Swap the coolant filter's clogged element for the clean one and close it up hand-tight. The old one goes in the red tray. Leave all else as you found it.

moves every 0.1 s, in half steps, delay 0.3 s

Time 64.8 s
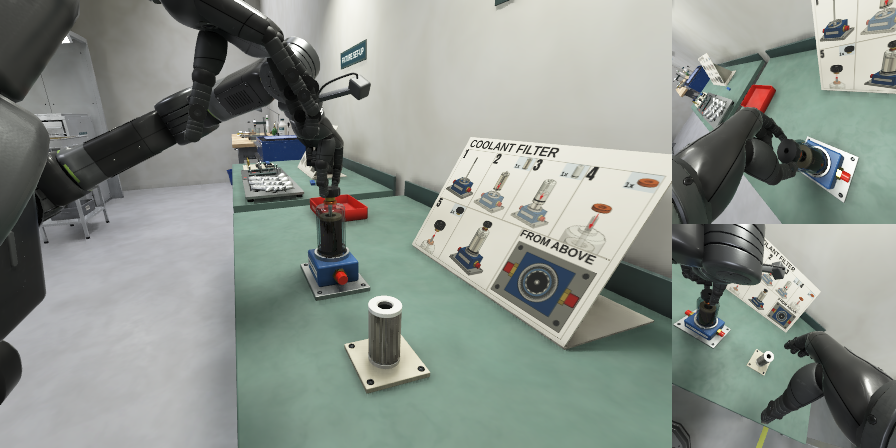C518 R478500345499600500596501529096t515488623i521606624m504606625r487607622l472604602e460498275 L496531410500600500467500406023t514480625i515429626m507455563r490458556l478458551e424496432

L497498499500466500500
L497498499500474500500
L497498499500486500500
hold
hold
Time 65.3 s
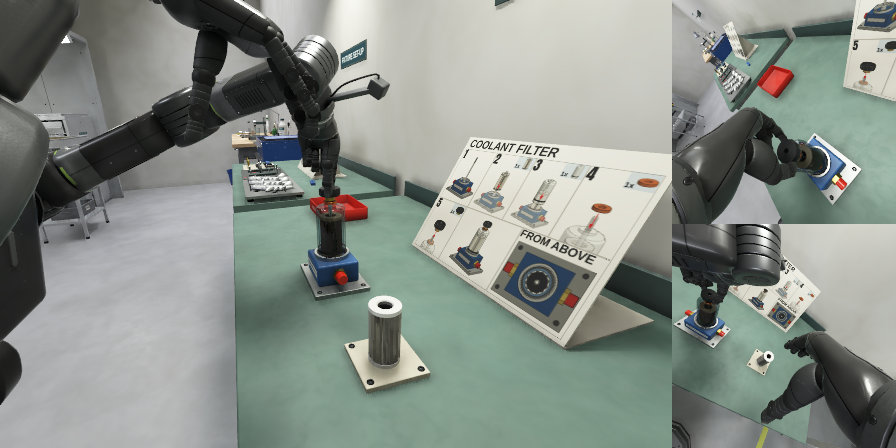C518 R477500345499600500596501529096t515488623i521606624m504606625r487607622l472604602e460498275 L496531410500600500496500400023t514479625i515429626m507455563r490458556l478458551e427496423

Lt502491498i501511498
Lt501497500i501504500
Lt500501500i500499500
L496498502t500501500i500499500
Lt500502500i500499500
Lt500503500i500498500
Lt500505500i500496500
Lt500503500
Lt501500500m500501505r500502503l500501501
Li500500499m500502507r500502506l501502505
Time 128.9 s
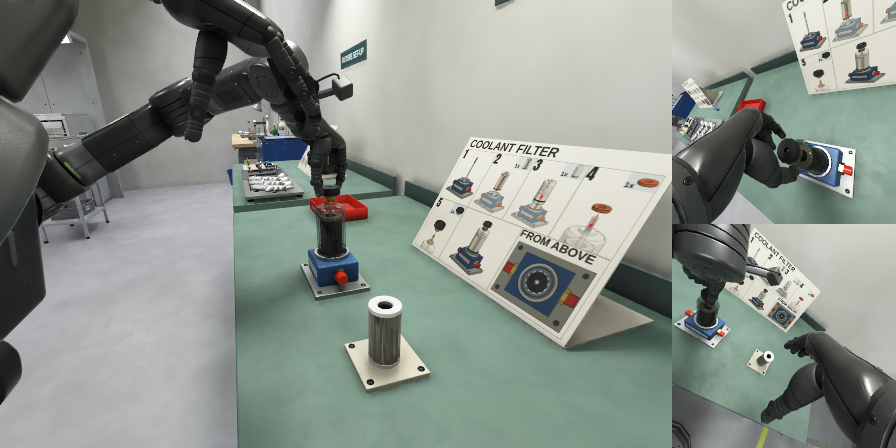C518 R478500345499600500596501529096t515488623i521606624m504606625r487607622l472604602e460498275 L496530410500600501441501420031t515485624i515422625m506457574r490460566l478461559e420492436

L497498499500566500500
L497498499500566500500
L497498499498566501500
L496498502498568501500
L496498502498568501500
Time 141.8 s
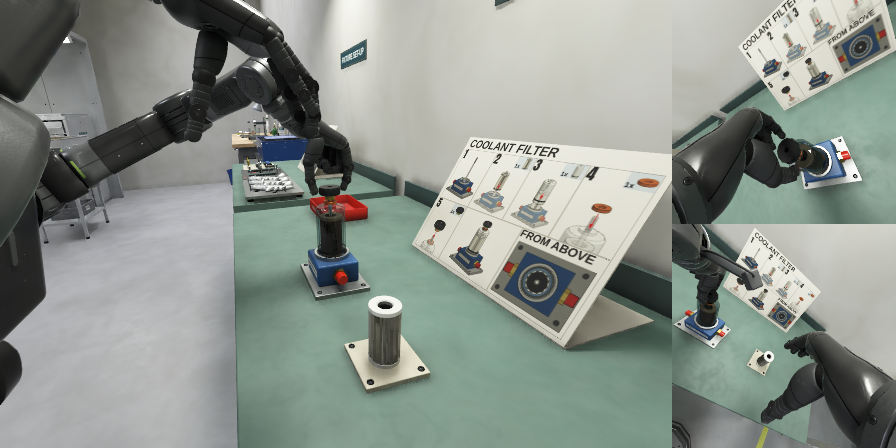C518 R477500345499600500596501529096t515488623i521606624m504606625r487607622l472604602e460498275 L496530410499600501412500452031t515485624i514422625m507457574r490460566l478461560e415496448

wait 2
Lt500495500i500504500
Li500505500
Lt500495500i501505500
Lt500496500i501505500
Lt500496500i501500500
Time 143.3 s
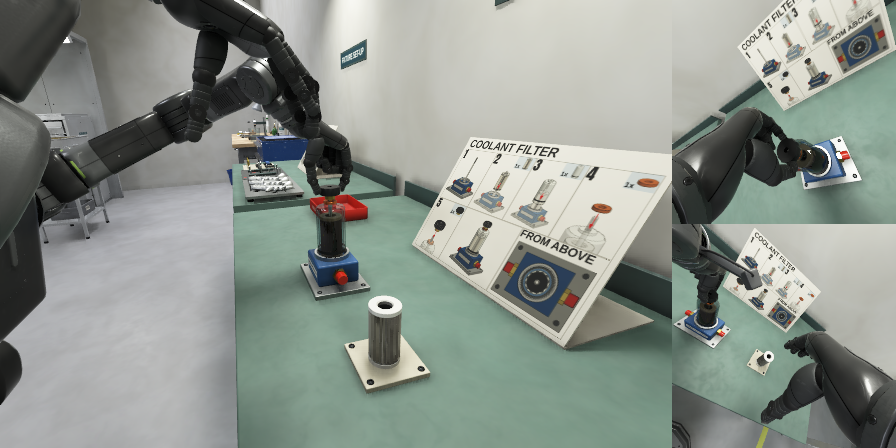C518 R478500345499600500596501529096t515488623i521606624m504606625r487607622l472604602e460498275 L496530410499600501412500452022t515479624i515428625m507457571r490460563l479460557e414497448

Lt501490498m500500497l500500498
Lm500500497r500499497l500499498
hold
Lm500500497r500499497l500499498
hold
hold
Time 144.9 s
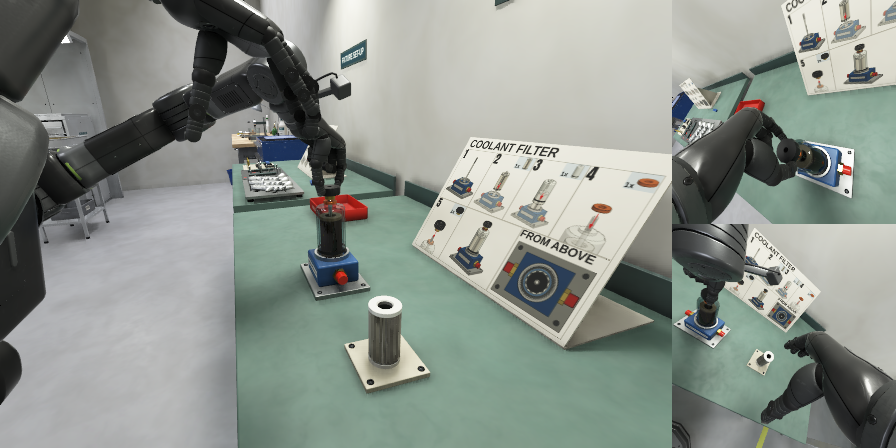C518 R477500345499600500596501529096t515488623i521606624m504606625r487607622l472604602e460498275 L496530410500600500450501413022t514479624i515428625m507456563r490458556l478458551e421495436

L497498499500458500500
L497498499502478499500
hold
L498498501500500500500
hold
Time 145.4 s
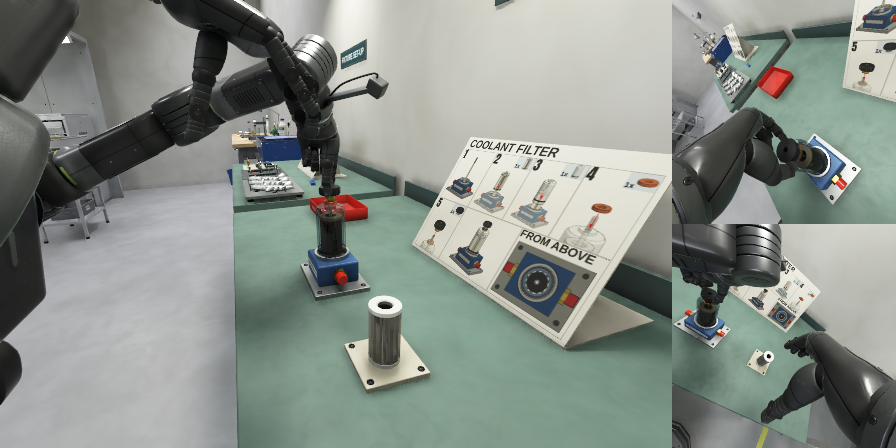C518 R478500345499600500596501529096t515488623i521606624m504606625r487607622l472604602e460498275 L496530410500600500495500400022t514478624i515427625m507456563r490458556l478458551e427496423

Lt503490499m500499500r500499499
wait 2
L496496502
Le497490495
L498494501
hold
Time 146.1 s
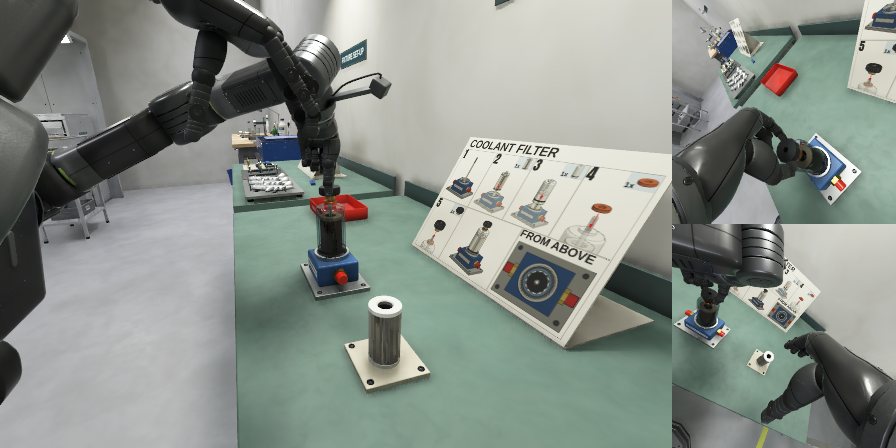C518 R477500345499600500596501529096t515488623i521606624m504606625r487607622l472604602e460498275 L496530410500600501497501400022t514478624i515427625m507455563r490457556l478458551e427495421

L497494499e499494494
L498498501e499500498
Le504506498
hold
R498498501
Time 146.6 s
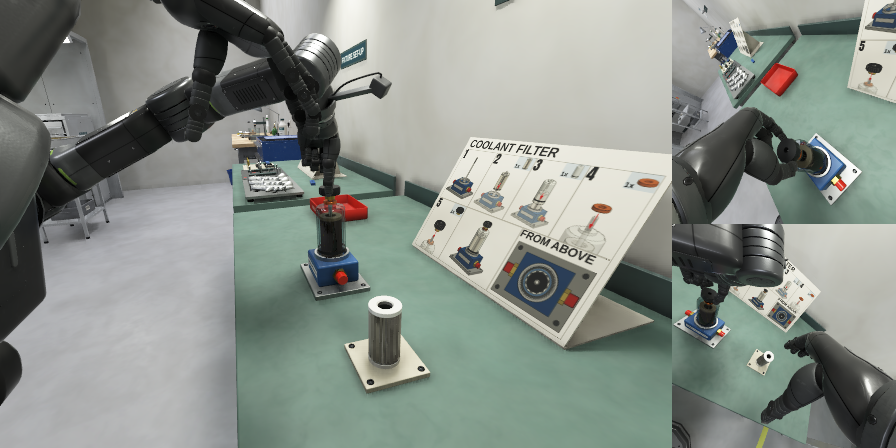C518 R478500345499600500596501529096t515488623i521606624m504606625r487607622l472604602e460498275 L496530410500600500497500400022t514479624i515427625m507455563r490457556l478458551e426493421

Lt503489498
hold
hold
hold
hold
Lt502490498
L497498499
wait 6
Lt501495499i501506499
Lt500501500i500501500
Li500499500
Lt500502500i500498500
Lt500502500i500498500
L496498502t500503500i500498500
Lt500505500i500496500m500501504r500501504l501502502
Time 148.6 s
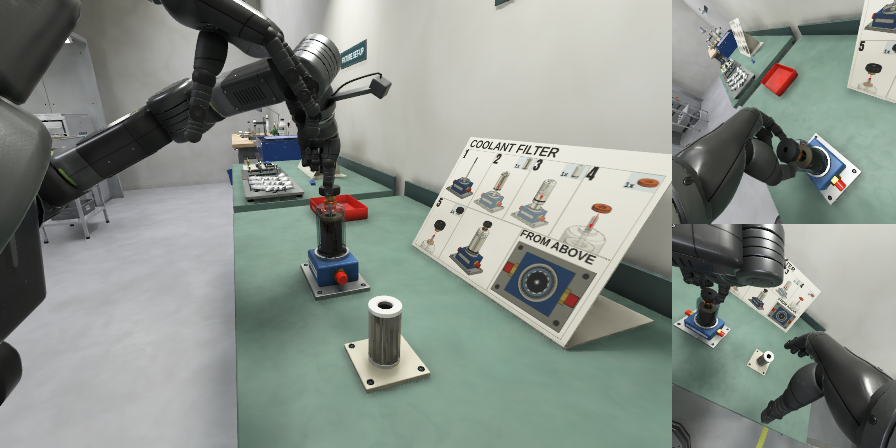C518 R478500345499600500596501529096t515488623i521606624m504606625r487607622l472604602e460498275 L496530410500600501497501400025t514480624i515425626m507455563r490457556l478458551e426494421

Lt501504500i500497500m500501506r500501503l500501503
Lr500502507l501502506
Lm500500506r500501504l500500504
Lm500500505
Lm500501505r500500502l500500502
hold
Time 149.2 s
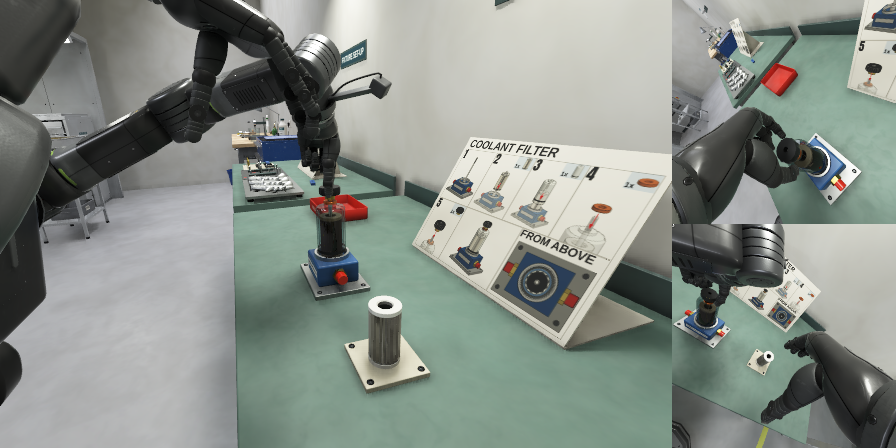C518 R478500345499600500596501529096t515488623i521606624m504606625r487607622l472604602e460498275 L496530410500600501497501400031t515485624i515421626m507456568r490459561l478460555e426494421

Lr500500502
Lr500500502l500500501
hold
L498498501500504500500r500500502
L498498501500522500500l501501501
L496498502500540500500
L496498504500550500500
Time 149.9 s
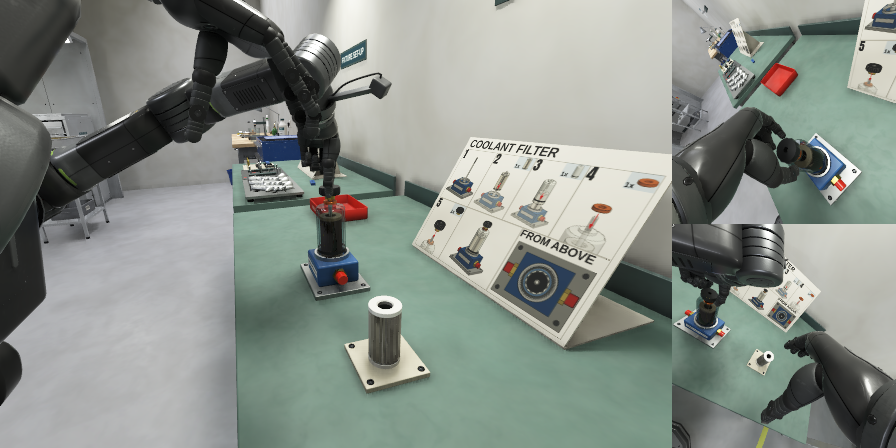C518 R478500345499600500596501529096t515488623i521606624m504606625r487607622l472604602e460498275 L496530410500600501497501400031t515485624i515421626m507457574r490459565l478460559e426494421

L496498504500556500500
L496498502498562501500
L498496501498564501500
L499498503500566500500
L499498503499566498500
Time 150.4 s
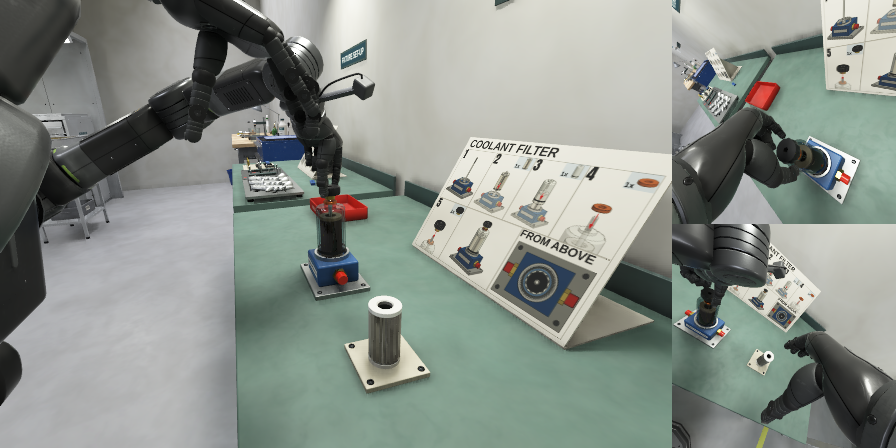C518 R478500345499600500596501529096t515488623i521606624m504606625r487607622l472604602e460498275 L496530410500600501465501406031t515485624i515421626m507457574r490459566l479461560e423493431

L496498502498568501500
L496498502498566501500
L496498500500566500500
L497498499499566498500
L498498501500566500500
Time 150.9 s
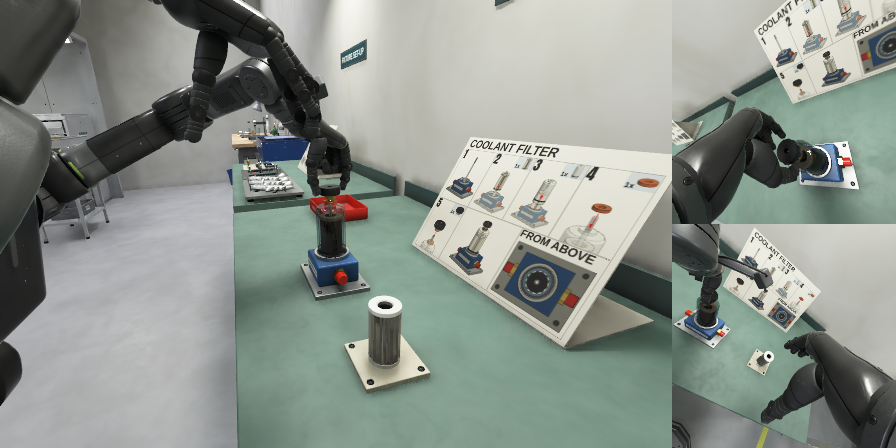C518 R478500345499600500596501529096t515488623i521606624m504606625r487607622l472604602e460498275 L497530410500600500420500440031t515485624i515421626m507457574r490459566l479461560e416495445

L498498501498566501500
L498498501498566501500
L497498499500568500500
L497496499500568500500
L497496499500566500500
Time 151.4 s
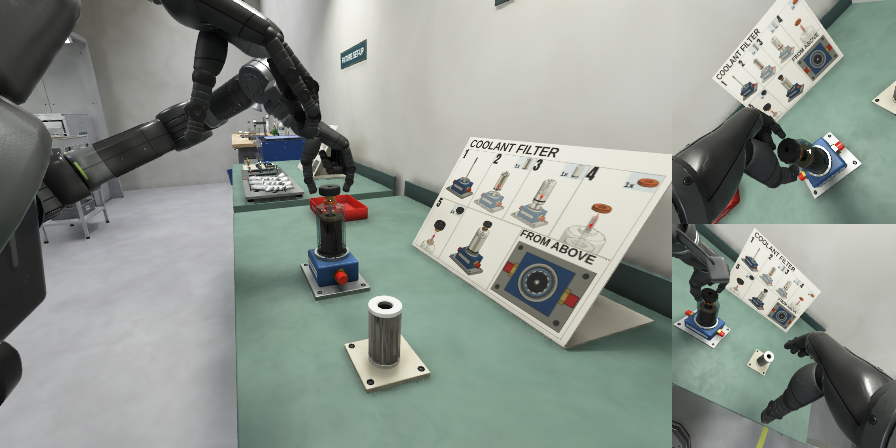C518 R477500345499600500596501529096t515488623i521606624m504606625r487607622l472604602e460498275 L497530410499600501400499493031t515485624i515421626m507457574r490459566l479461560e412502455

L497498499500556500500
L499500498500534500500
hold
L497498499
hold
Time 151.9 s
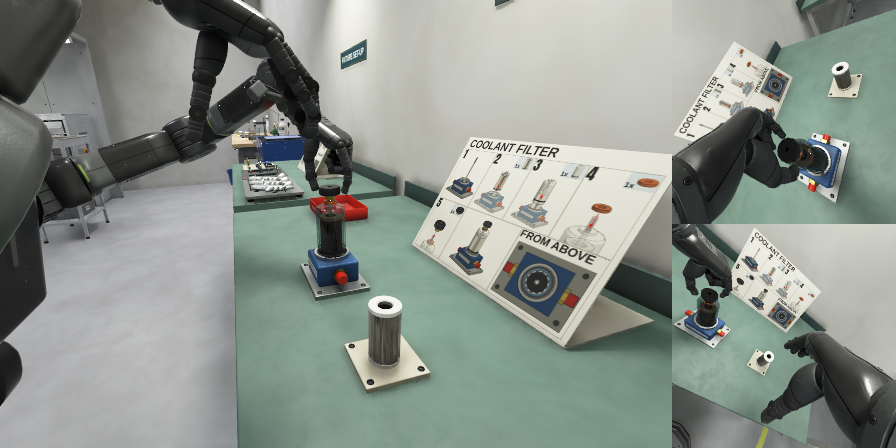C518 R478500345499600500596501529096t515488623i521606624m504606625r487607622l472604602e460498275 L497530410499600501412499547031t515485624i515421626m507457574r490459566l479461560e413510457

hold
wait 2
Lt500495500i500505500
hold
Li500506500
Lt500496500i500506500
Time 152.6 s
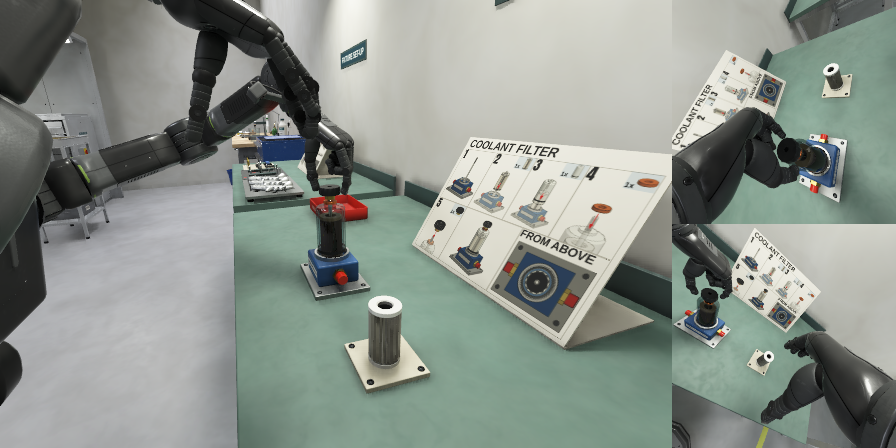C518 R478500345499600500596501529096t515488623i521606624m504606625r487607622l472604602e460498275 L497530410499600501415499552031t515485624i515421626m507457574r490459566l479461560e413510457

Lt500496500i500503500
Li500501500
Li501506499r500500499
Lt501493499i502510498m500500498r500500497l500499498
Lt501489498i502514497m500500497l500500497
Lm500500497r500500497l501500497
Lt501489498i501514498m500500497r500500497l501500498
Lm500500497l501499498
Lm500500497r500500497l500500498
Lm500500497l500500498
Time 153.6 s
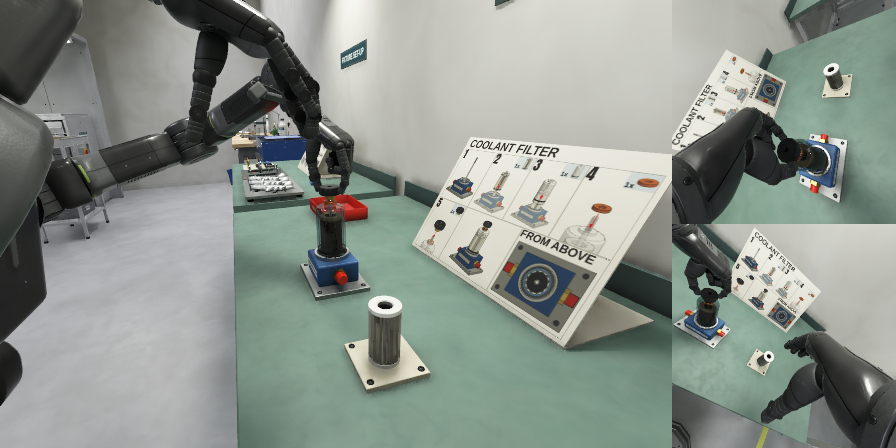C518 R478500345499600500596501529096t515488623i521606624m504606625r487607622l472604602e460498275 L497530410499600501415499552022t515479624i515428625m507457571r491459563l479461557e413510457

Li502513497m500500497r499500497l500500498
hold
Lm500500497r500499497l500499498
hold
hold
L497498499500490500500m500499499r499499499l500499499
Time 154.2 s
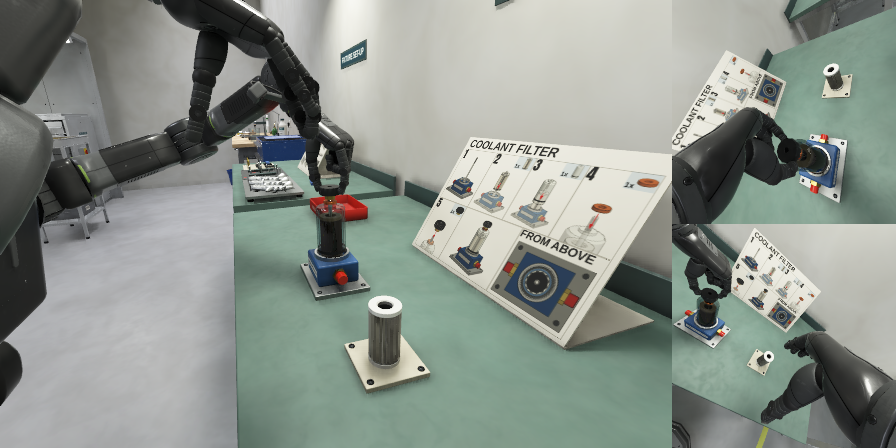C518 R478500345499600500596501529096t515488623i521606624m504606625r487607622l472604602e460498275 L497530410499600501415499552022t515479624i515428626m507457566r490459558l479460553e413510457

L497498499500460500500
L496498500500434500500
L496496500499422498500m500499499r500499499
L497498499501418497500
L497496499502418499500
L497496499500420500500
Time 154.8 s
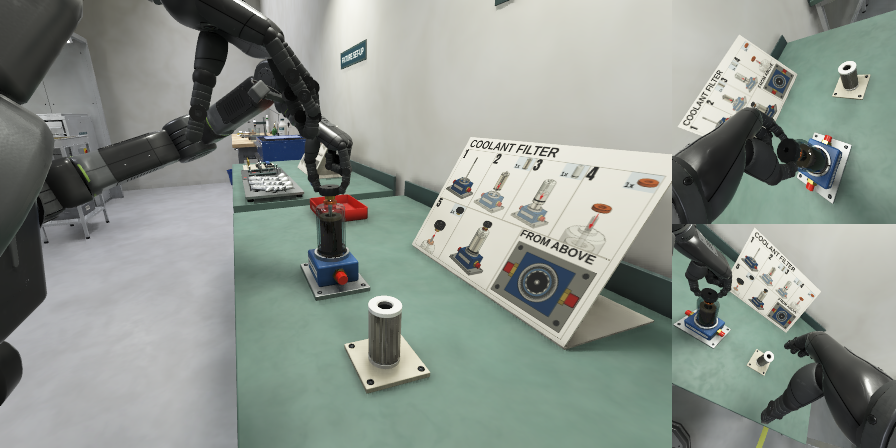C518 R478500345499600500596501529096t515488623i521606624m504606625r487607622l472604602e460498275 L497530410499600500405499531022t514479624i516428626m507456563r490458557l478459551e412508458

L499498498500418500500
L499496498502420499500
L499496498502420499500
L497496499502420499500
L497496499502418499500
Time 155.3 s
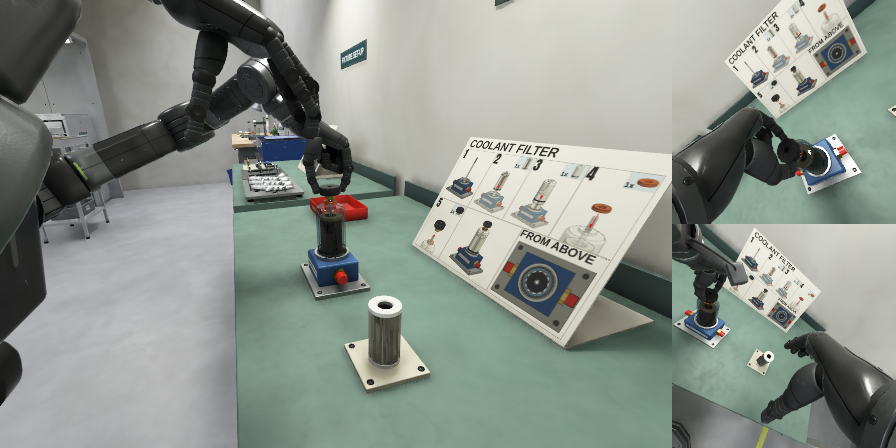C518 R478500345499600500596501529096t515488623i521606624m504606625r487607622l472604602e460498275 L497530410500600499407499462023t514479624i516428626m507455563r490457556l478459551e415501451

L497498499500424500500t504488498
L499498498500436500500
L497498499500448500500
L497498499500454500500
L497498499500456500500
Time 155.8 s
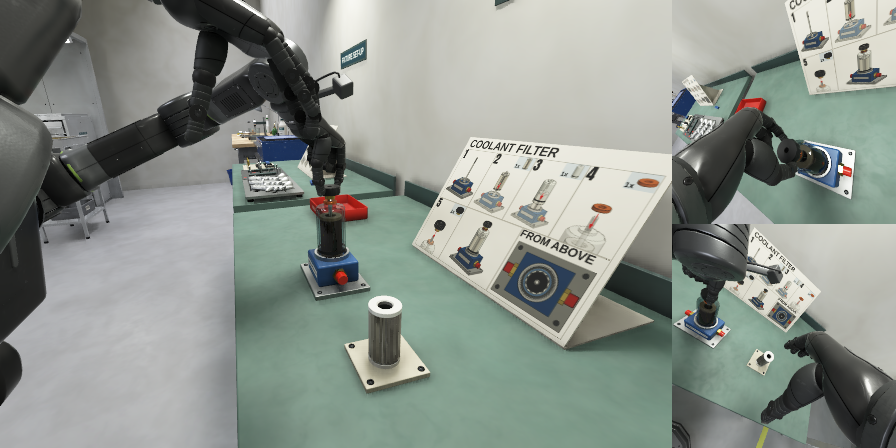C518 R478500345499600500596501529096t515488623i521606624m504606625r487607622l472604602e460498275 L496530410500600500452500412023t514479624i516429626m507455563r490457556l478459551e423498436

L499498498500458500500
L499496498500470500500
hold
L498498501500498500500
hold
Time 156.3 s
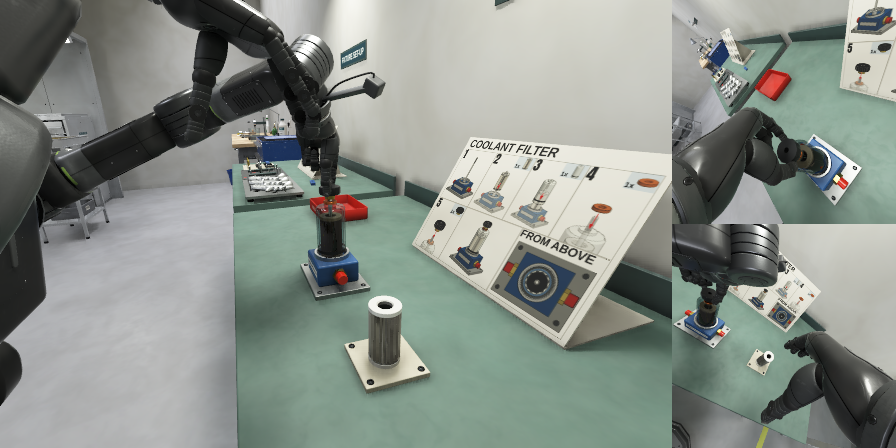C518 R478500345499600500596501529096t515488623i521606624m504606625r487607622l472604602e460498275 L496530410500600500492500400023t514479624i516428626m507455563r490457556l478459551e427496424

hold
L498498501500500500500
L498496501
L498494501
Le496490493
L498494501
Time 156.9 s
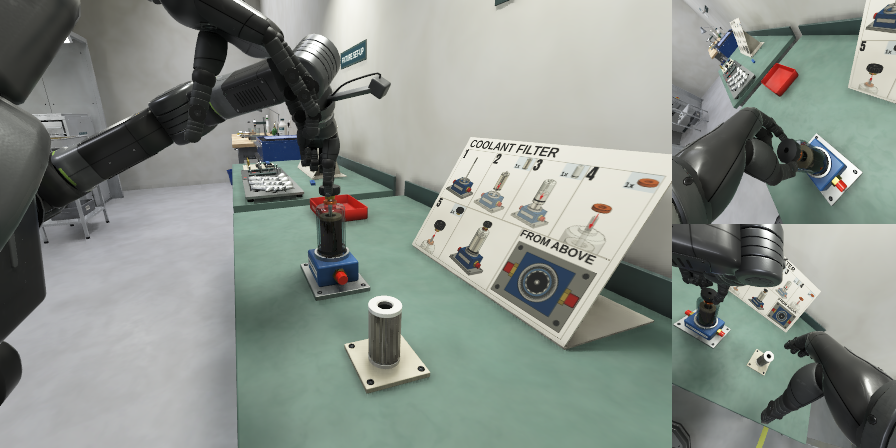C518 R478500345499600500596501529096t515488623i521606624m504606625r487607622l472604602e460498275 L496530410500600501498501400023t515479624i516428626m507455563r490457556l478459551e427495422

L498498501
hold
hold
hold
hold
hold
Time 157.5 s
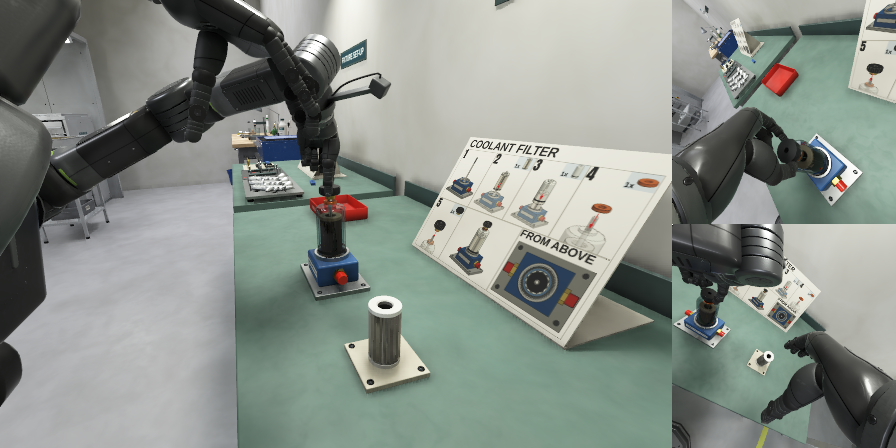C518 R477500345499600500596501529096t515488623i521606624m504606625r487607622l472604602e460498275 L496530410500600501498501400023t515479624i516429626m507455563r490457556l478459551e426494421

hold
hold
hold
Lt501488498
hold
hold
L496498502
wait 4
Lt501494499i501507499
Lt500499500i500501500
Lt500501500i500499500
Lt500501500i500498500
Lt500502500i500498500
Lt500502500i500497500
Lt501505500i500495500m500501504r500502502l500501502
Lt501503500m500502507r500502506l500501503
Lm500501508r500500505l501503504
Lm500500506r500500503l501501505
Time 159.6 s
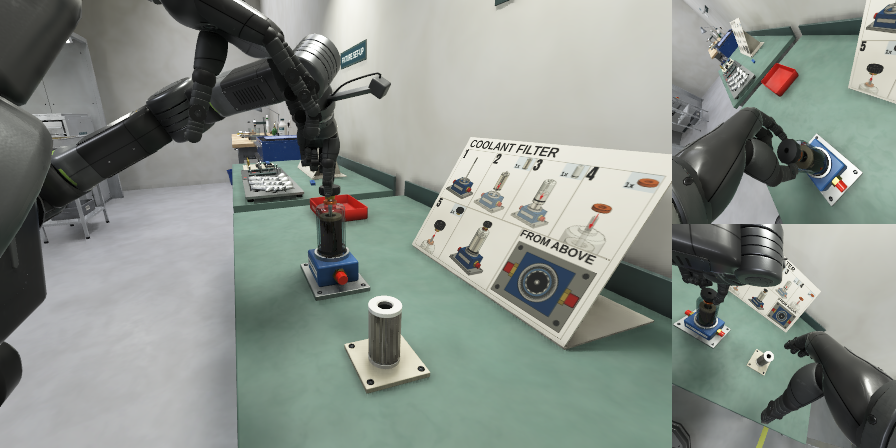C518 R478500345499600500596501529096t515488623i521606624m504606625r487607622l472604602e460498275 L496530411500600501498501400028t514483625i515425626m507455563r490457556l478459551e426494421

Lm499500505r500500502l500500503
Lr500500502l500500503
Lr500500502
Lr500500502l500500502
Lr500500502l501500502
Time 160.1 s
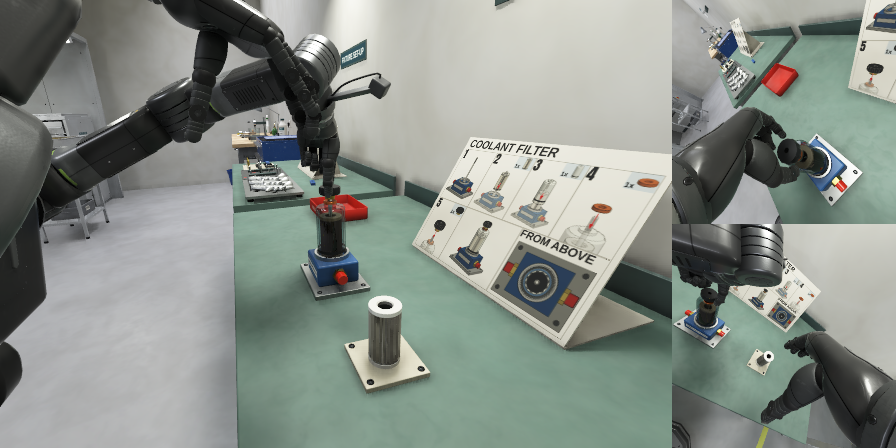C518 R478500345499600500596501529096t515488623i521606624m504606625r487607622l472604602e460498275 L496530410500600501498501400031t515485624i515422626m506457573r490459562l478460557e426494421

Lr500500502
L496498502500502500500
L498498501500520500500r500501501
L498498501500540500500
L496498502500552500500
L496498502500558500500
L496496502498562501500
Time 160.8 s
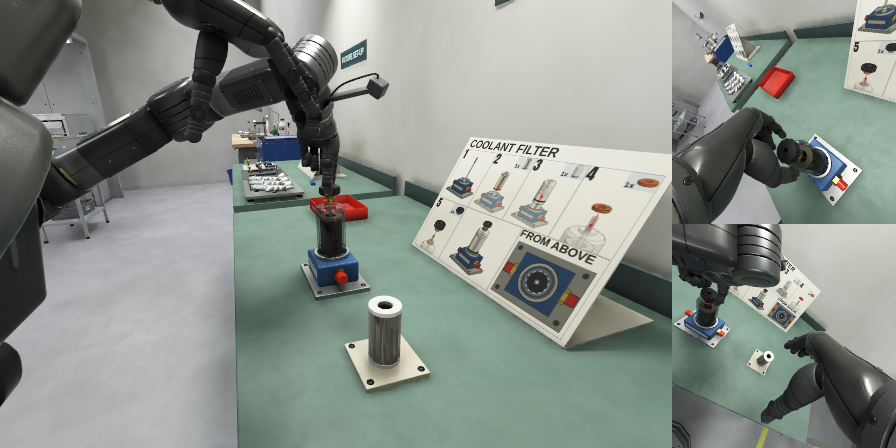C518 R478500345499600500596501529096t515488623i521606624m504606625r487607622l472604602e460498275 L496530410500600501489501401031t515485624i516421626m506457574r490459566l479461560e426493423

L498496501498566501500
L496498502498566501500
L497498499499566498500
L497498499499566498500
L496498502500556500500
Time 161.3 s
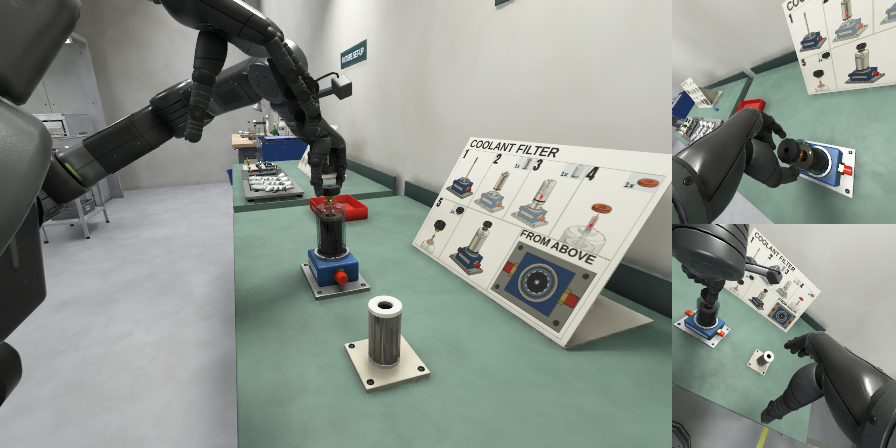C518 R478500345499600500596501529096t515488623i521606624m504606625r487607622l472604602e460498275 L496530410500600501441500420031t515485624i516421626m506457574r490460566l479461560e420493437

L496498502500534500500
hold
hold
L499498498
hold
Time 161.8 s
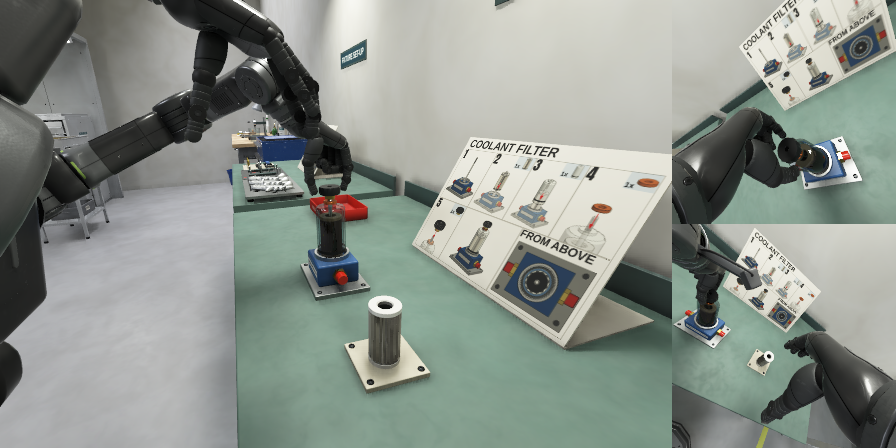C518 R478500345499600500596501529096t515488623i521606624m504606625r487607622l472604602e460499275 L496530410500600501412500453031t515485624i516421626m506457574r490460566l479461560e414497448

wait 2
Lt500495500i499505500
Li499506500
Lt500495500
Lt500495500i500507500
Lt500496500i500503500
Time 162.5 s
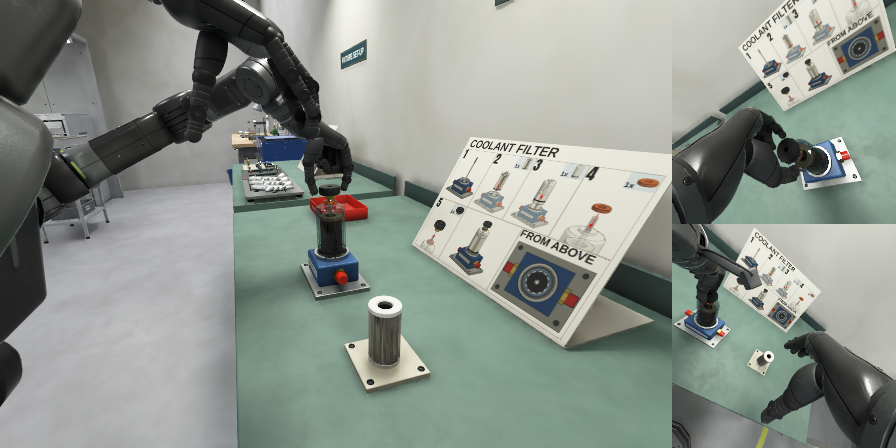C518 R478500345499600500596501529096t515488623i521606624m504606625r487607622l472604602e460498275 L496530410500600500412500452030t515485625i515422626m506457574r490460566l479461560e414497449

Lt500500499i500504499
Lt501496499i501508498l500500499
Lt501491498i502512497m501500497r500500497l500500497
Lt501488498i502514497
Lm500500497r500500497
Lm500500497r500500497l501499497
Lm500500497
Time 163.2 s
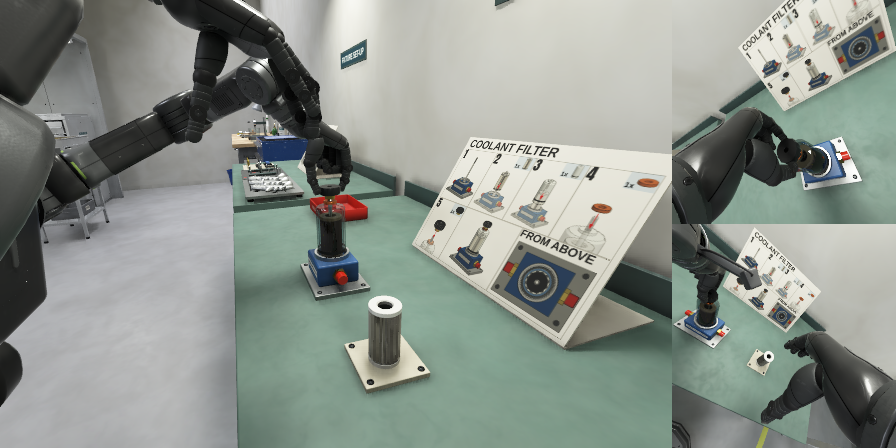C518 R478500345499600500596501529096t515488623i521606624m504606625r487607622l472604602e460499275 L497530410500600501412500452022t515480624i515428625m506457572r490460564l479461558e414497449

L497496499m500500497r500500497
Lm500500497r500500497l500500498
hold
Lm500500497r500499497l500500498
hold
hold
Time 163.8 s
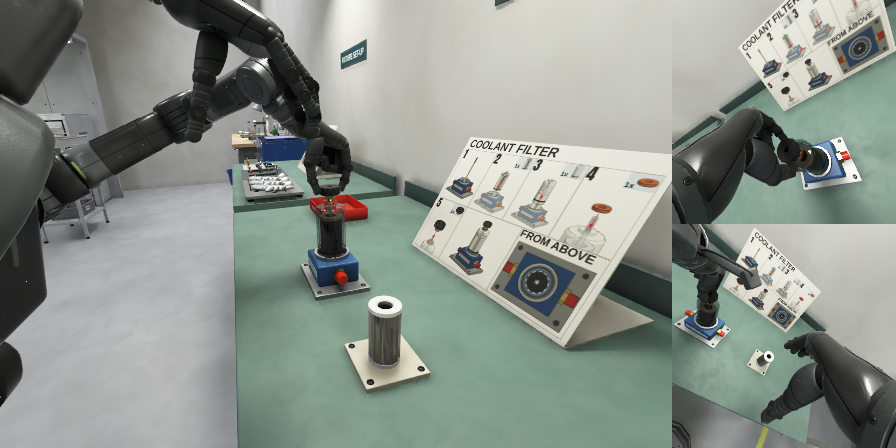C518 R478500345499600500596501529096t515488623i521606624m504606625r487607622l472604602e460498275 L496530410500600500412500452022t515479624i515428625m506457567r490460560l479460554e414497449

L497496499500490500500m500499498r499499499l500499499
L497496499500466500500
L497496499500444500500
L497496499500434500500m500499499r500498499l500499499
L497496499500432500500
L497496499502432499500
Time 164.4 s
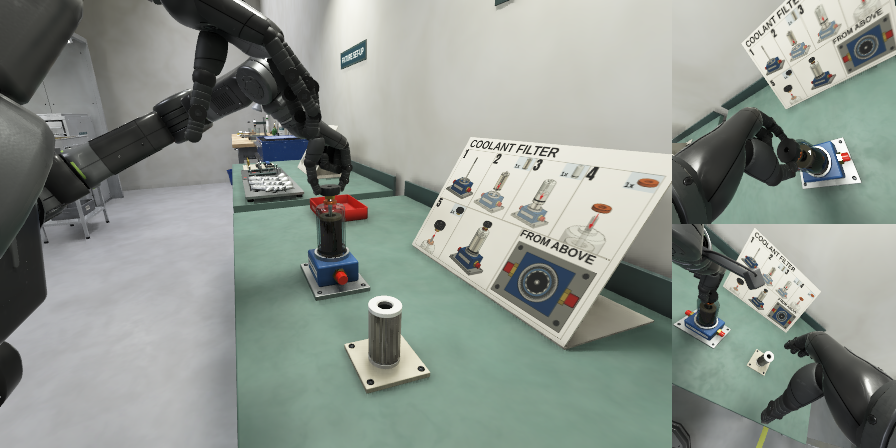C518 R478500345499600500596501529096t515488623i521606624m504606625r487607622l472604602e460498275 L496530410500600500417500445022t515479624i516428625m506456563r490459557l478459552e415496447

L497496499502434499500
L497496499502438499500
L496498500500442500500
L496498500500444500500
L497496499500460500500
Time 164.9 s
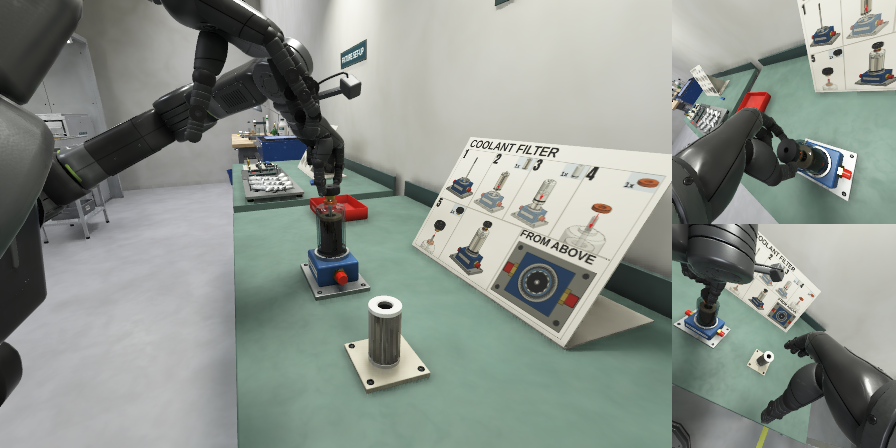C518 R478500345499600500596501529096t515488623i521606624m504606625r487607622l472604602e460498275 L496530410500600500460500408023t514479624i516428625m506455562r490457556l478458551e423495433

L497496499502480499500
Lt504489498
hold
hold
L498498501
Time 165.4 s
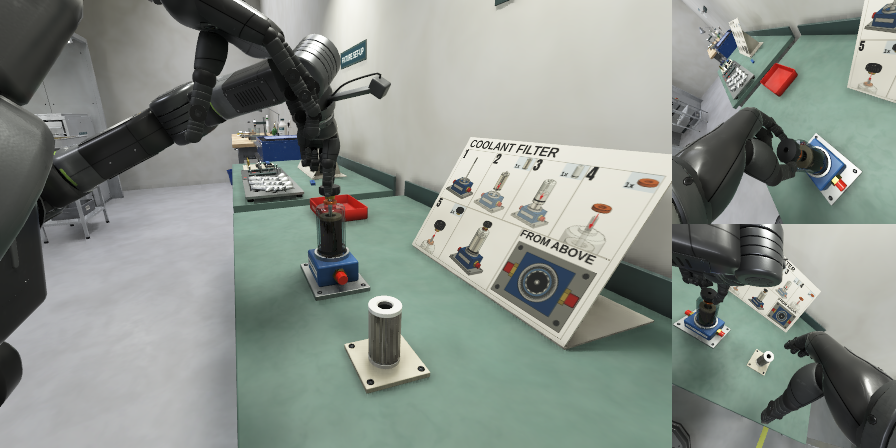C518 R478500345499600500596501529096t515488623i521606624m504606625r487607622l472604602e460498275 L496530410500600501498501400023t514479624i516428625m506455562r490457556l478458551e427495422

hold
L498496501
Le498490492
L497494499
hold
L498498501
